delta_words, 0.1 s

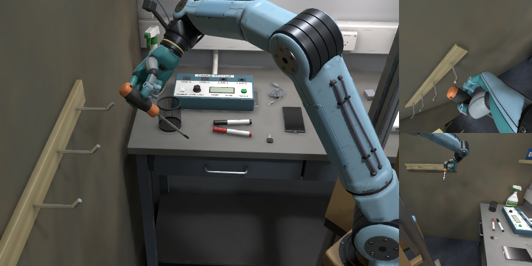R -136 619 932, -16 23 -96, -67 69 28, 23, tips 14 28 124, 24 66 125, 5 66 126, -10 43 55, -22 42 51. Camera 1064, 0 61 79, 100 0 0

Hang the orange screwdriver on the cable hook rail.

R left 6 down 5 near 10 tipnear 4 cw 2 tipright 1 close 15t504536484i498482493m501480491r500499501l500500500
